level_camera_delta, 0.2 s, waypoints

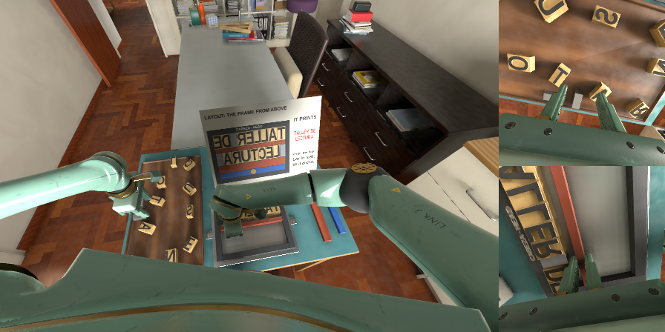R -50 624 184, 1 100 0, 16 0 -99, 11. L -334 565 231, 0 100 0, 17 0 -99, 49. Base. Camera 655, 0 83 56, 100 0 0

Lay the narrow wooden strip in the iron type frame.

R500503500500500500489 L500500500 B500500500
